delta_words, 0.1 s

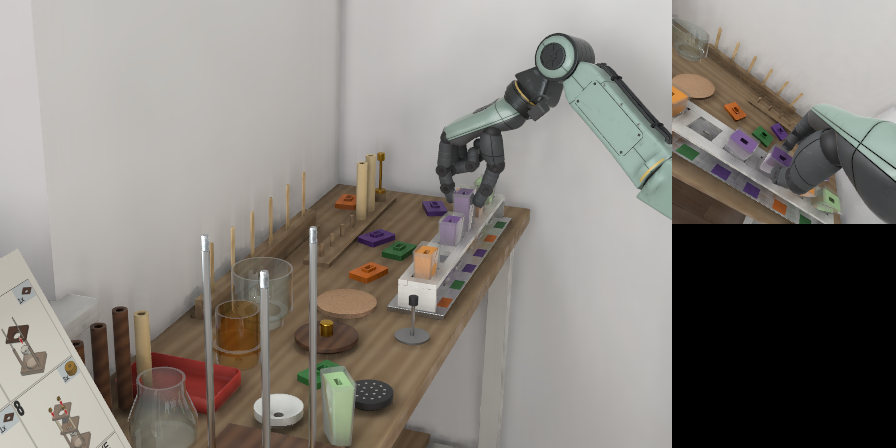R 210 577 1665, -5 100 2, -93 -5 37, 12, tips 20 34 149, 21 76 151, 8 54 76, -13 52 67. Base. Camera 681, 0 35 94, 100 -1 0

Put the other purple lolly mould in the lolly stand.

R down 5 tipaway 0 close 12t501508498i501492498m500500500r500500500 B500500500
